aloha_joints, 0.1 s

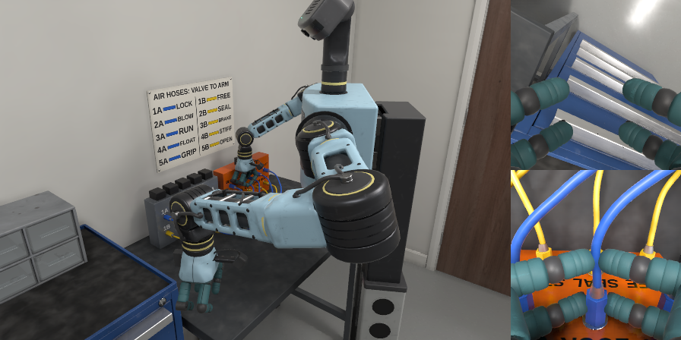R joints 35 84 -65 103 77 -62 -42, 372 -440 917, 1 0 -100, 47 88 0, 1, tips 19 -8 108, 19 9 108, -19 12 107, -19 -12 108. L joints 75 104 -91 136 81 -76 -57, 294 371 1030, 0 0 -100, -1 100 0, 33, tips 19 25 110, 19 -25 110, -19 -25 110, -19 25 109. Torso joints 831. Base. Camera 84 919 1549, 16 -91 -37, -99 -17 -2
[1.301, 1.817, -1.596, 2.376, 1.411, -1.323, -0.986, 0.30, 0.019, 0.025, 0.110, 0.019, -0.025, 0.110, -0.019, -0.025, 0.110, -0.019, 0.025, 0.109, 0.611, 1.472, -1.129, 1.795, 1.349, -1.085, -0.727, 0.01, 0.019, -0.008, 0.108, 0.019, 0.009, 0.108, -0.019, 0.012, 0.107, -0.019, -0.012, 0.108, 0.831, 0.000, 0.000, 0.000]

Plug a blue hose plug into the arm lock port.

[1.301, 1.815, -1.596, 2.375, 1.411, -1.324, -0.985, 0.30, 0.019, 0.025, 0.110, 0.019, -0.025, 0.110, -0.019, -0.025, 0.110, -0.019, 0.025, 0.110, 0.613, 1.465, -1.128, 1.787, 1.352, -1.091, -0.735, 0.00, 0.019, -0.004, 0.103, 0.019, 0.001, 0.099, -0.019, 0.004, 0.100, -0.019, -0.003, 0.100, 0.831, 0.000, 0.000, 0.000]
